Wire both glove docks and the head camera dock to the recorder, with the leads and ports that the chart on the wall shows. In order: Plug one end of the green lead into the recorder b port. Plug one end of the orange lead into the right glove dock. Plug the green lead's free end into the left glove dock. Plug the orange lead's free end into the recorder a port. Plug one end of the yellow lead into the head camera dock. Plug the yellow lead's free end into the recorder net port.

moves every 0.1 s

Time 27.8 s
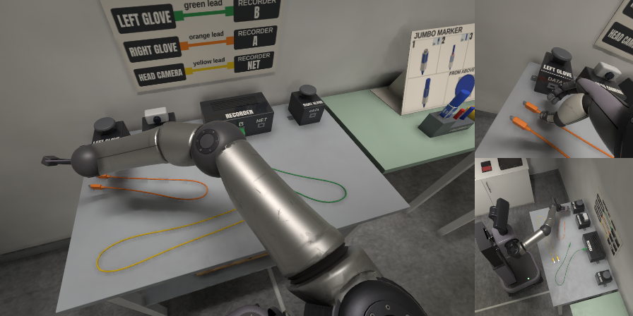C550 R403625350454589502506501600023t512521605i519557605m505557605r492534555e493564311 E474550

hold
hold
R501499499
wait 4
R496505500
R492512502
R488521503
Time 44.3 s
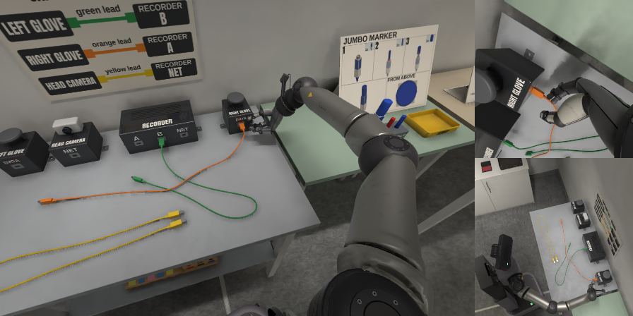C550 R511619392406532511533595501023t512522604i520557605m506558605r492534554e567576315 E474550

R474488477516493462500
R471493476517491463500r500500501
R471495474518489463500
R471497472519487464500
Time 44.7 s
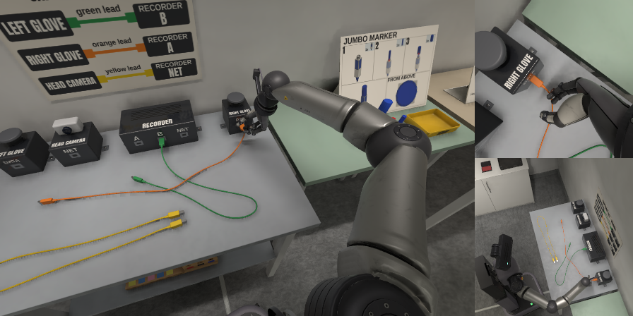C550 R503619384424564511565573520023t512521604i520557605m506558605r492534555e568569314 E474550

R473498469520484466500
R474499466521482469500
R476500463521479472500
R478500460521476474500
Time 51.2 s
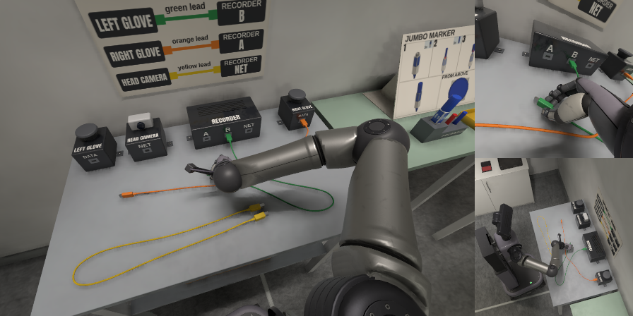C550 R481638353457589514533501595009t512528604i520549606m505550605r492534556e561569318 E474550

Rt500504500i500494500m500495500
Rt500499500
Rt501507498i499497499m499497499r500500499
R500499500t502515495i498495497m499495497r500500497
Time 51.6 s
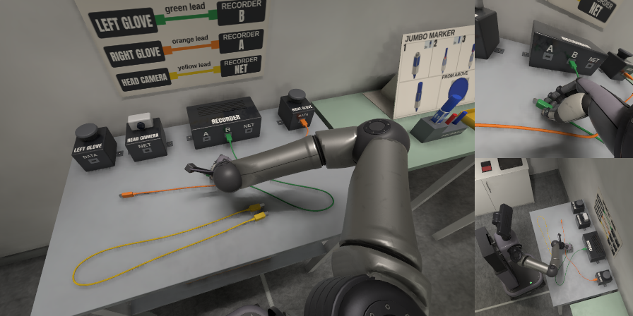C550 R481638353457589514533501595006t512528605i520546606m505547606r492534555e561569318 E474550

Rt503521491i498493496m499493495
Rt502519493
R499497500t502518493i498490496m500491496r500500498
R499495499r500500498
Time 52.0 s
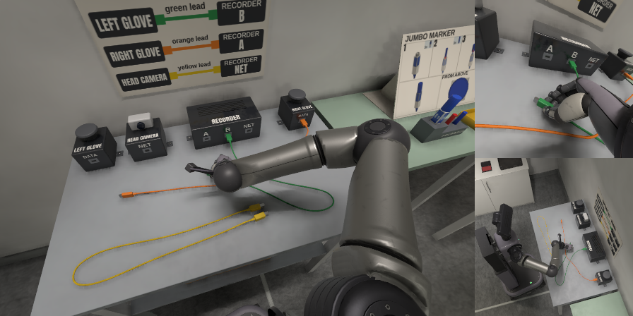C550 R481637353457589514533501594004t513531604i520548605m505548605r492534552e561569318 E474550

R499490499r500500498
R499484499
R499477500r500500498
R499472500
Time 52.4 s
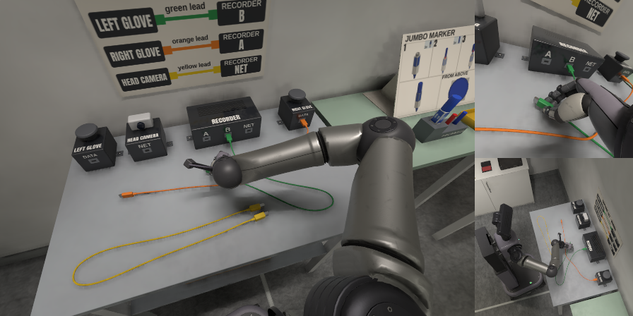C550 R481633353457589514533501594004t513531604i520547605m506547605r492534550e562567317 E474550

R499471499
R499474499t501517493r500501498
R500480499
R500486499
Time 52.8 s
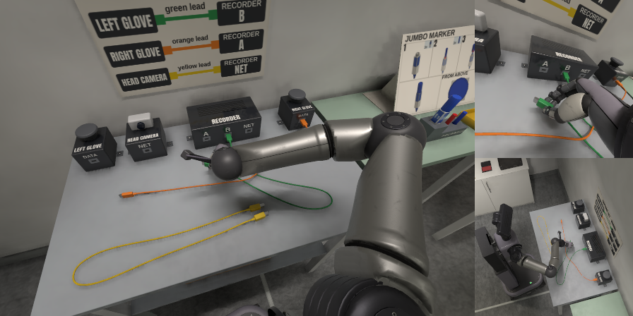C550 R481625353457589514533501595004t512531604i520547605m506548605r492535548e564564316 E474550

hold
Rm499491495r500501499
hold
hold
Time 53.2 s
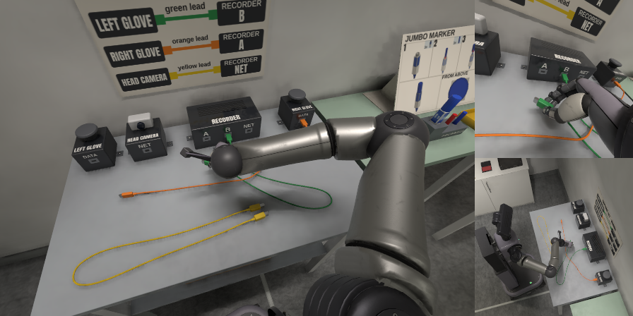C550 R481624353457589514533501594004t512530604i520547605m505547605r492536547e564563316 E474550

R495498504495501501500e499501501
R490497508490502503500t501515495i499492497m499493496
R483496512483503505500t501513496m499493497
R476495514478503507500i499493498
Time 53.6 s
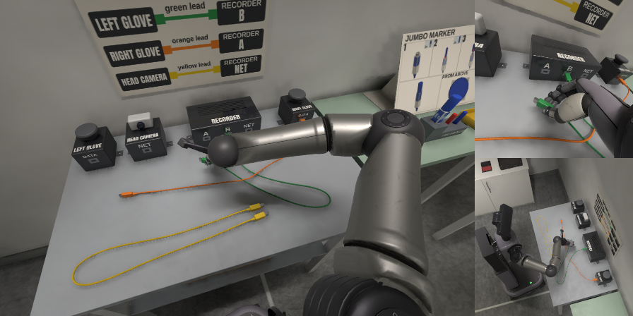C550 R478623355454589506535512593005t512530604i520547605m505547605r492536547e562563317 E474550

R470495515473504509500t501512496i498494498m500494497
R464495514470506511500
R461496512468507513500t501512496m500494497
R458497509467509514500
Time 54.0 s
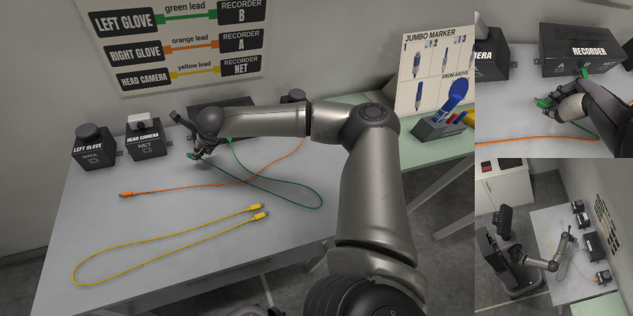C550 R468622359444581482537543582005t512530604i520547605m505547605r492536547e554562320 E474550

R457499507467510515500
R456500504467511515500t501511497
R455502501469513516500m500495498
R454503498470514516500i499495498
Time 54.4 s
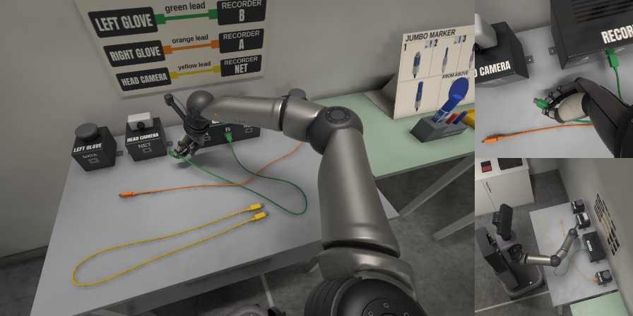C550 R454622360430562465536574558005t512529605i520547605m505547605r492536547e543566323 E474550

R452503495472516516500
R451504492473518516500
R450505489475520516500
R448505485478521516500
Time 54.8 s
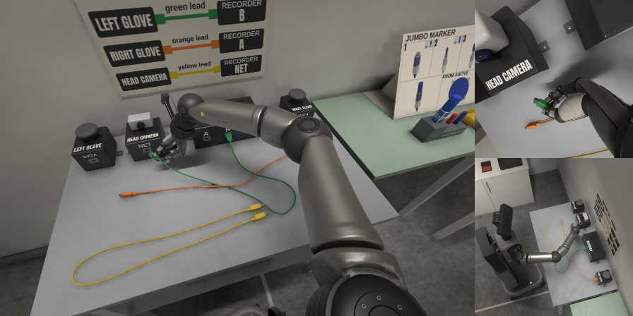C550 R439623358415538465530591528005t512530605i519547605m505548605r492536547e532573324 E474550

R447505482481523516500
R446505479483524515500
R444505476486526514500
R442506475488527513500
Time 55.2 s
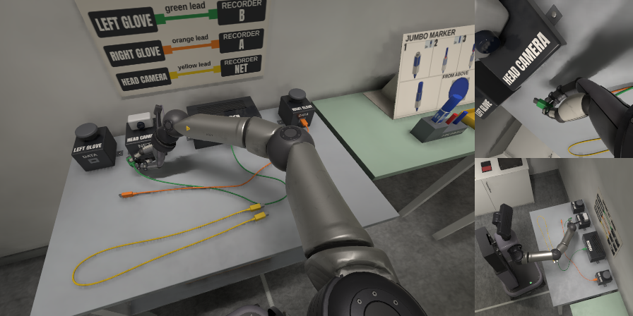C550 R422624353403520483519598505005t512530605i519547605m505548605r492536547e525578323 E474550

R440507475491528512500
R440508477493528510500
R444507481496524508500
R451507486497519505500
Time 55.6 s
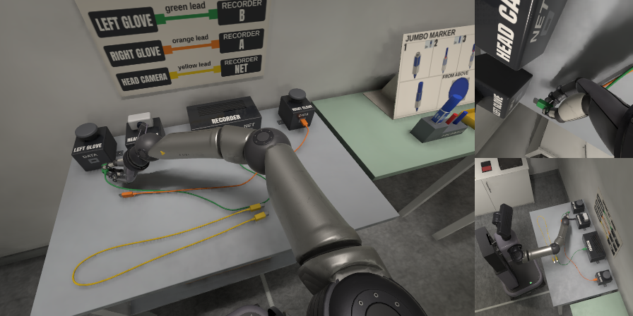C550 R404626347401509510509599493005t512530605i519547605m505548605r492536547e514577321 E474550

R461506491499512503500
R471506496
R481505498
R488503499500502500500
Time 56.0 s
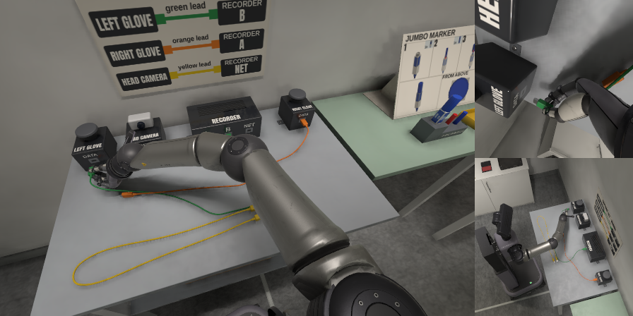C550 R395628346402508517506599492005t512530605i519547605m505548605r492536547e504578317 E474550

R493501499500501500500
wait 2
R500500500
R500500499
hold
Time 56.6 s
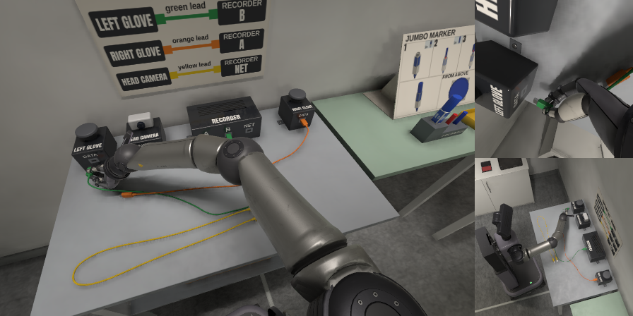C550 R394629347402508518506599492005t512530605i519547605m505548605r492536547e502579316 E474550

hold
hold
hold
hold
R501499499
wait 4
R499500502500501501500
